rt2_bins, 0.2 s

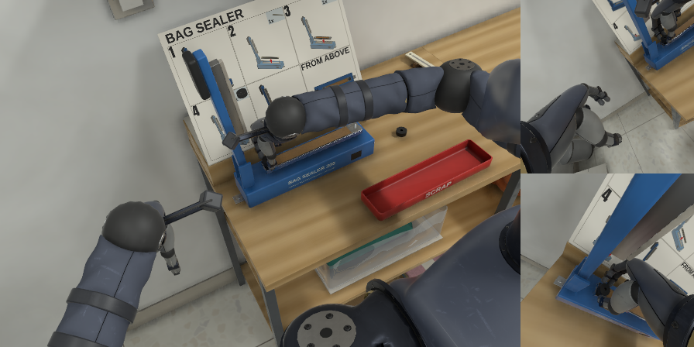R 579 97 90, 0 1 -100, 100 -5 0, 25, tips 15 27 124, 24 68 125, 6 67 125, -10 40 62, -22 39 55. L 395 358 185, 0 0 -100, -100 0 0, 70, tips 15 -4 125, 24 -89 126, 6 -89 125, -10 -40 66, -22 -39 60. Base. Camera -74 310 810, 64 -19 -74, -41 -90 -12

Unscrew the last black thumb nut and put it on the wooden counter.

0 128 128 128 129 127 84 196 128 126 128 128 129 128 128 131 127 128 128 128 128 128 128 128 128 128 128 128 128 68 128 128 128 128 128 128 128 128 128 128 128 128 128 128 128 128 128 128
